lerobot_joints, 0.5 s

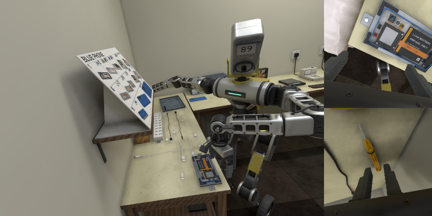R joints 58 93 -83 40 -101 49 -107, 187 -889 28, -6 -62 -79, 93 -31 17, 23. L joints 100 34 -101 100 98 -84 43, 444 119 67, 0 0 -100, -38 -93 0, 110. Torso joints 328. Base. Camera 899 425 612, -51 -75 -41, -77 62 -17
{"right_j1.pos": 57.6, "right_j2.pos": 92.6, "right_j3.pos": -83.4, "right_j4.pos": 40.1, "right_j5.pos": -101.2, "right_j6.pos": 48.8, "right_j7.pos": -107.5, "right_grip.pos": 21, "left_j1.pos": 100.2, "left_j2.pos": 33.6, "left_j3.pos": -100.5, "left_j4.pos": 99.7, "left_j5.pos": 97.7, "left_j6.pos": -83.8, "left_j7.pos": 42.8, "left_grip.pos": 100, "t1.pos": 328.2, "forward.pos": 0.0, "left.pos": 0.0, "turn_left.pos": 0.0}

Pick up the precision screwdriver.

{"right_j1.pos": 56.5, "right_j2.pos": 90.5, "right_j3.pos": -84.5, "right_j4.pos": 36.6, "right_j5.pos": -98.6, "right_j6.pos": 47.1, "right_j7.pos": -108.9, "right_grip.pos": 21, "left_j1.pos": 100.2, "left_j2.pos": 33.6, "left_j3.pos": -100.5, "left_j4.pos": 99.7, "left_j5.pos": 97.7, "left_j6.pos": -83.9, "left_j7.pos": 42.8, "left_grip.pos": 100, "t1.pos": 328.2, "forward.pos": -0.1, "left.pos": 0.0, "turn_left.pos": 0.0}
